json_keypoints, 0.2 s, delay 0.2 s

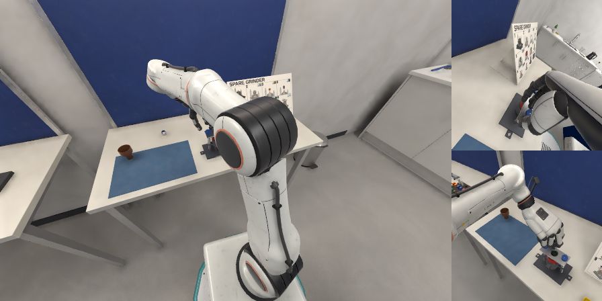R 620 83 155, 7 1 -100, 14 -99 0, 32, tips 21 38 177, 33 95 178, 4 87 174, -14 57 94, -30 55 84. Camera 20 137 592, 68 -17 -72, -25 -97 0
{"arm": {"points": [611.8, 81.3, 274.7, 616.2, 108.7, 155.1, 623.7, 56.9, 155.0], "thumb": [21.3, 37.7, 176.9], "index": [33.5, 95.2, 178.2], "middle": [3.9, 87.4, 174.3], "ring": [-14.0, 56.8, 93.6], "little": [-30.1, 55.3, 84.4]}}

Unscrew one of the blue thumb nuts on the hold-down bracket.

{"arm": {"points": [610.4, 83.8, 295.2, 614.1, 113.5, 175.6, 619.7, 57.1, 175.2], "thumb": [21.4, 36.6, 177.2], "index": [33.5, 95.9, 178.2], "middle": [7.4, 94.7, 177.2], "ring": [-14.1, 56.7, 93.5], "little": [-29.8, 55.3, 84.4]}}
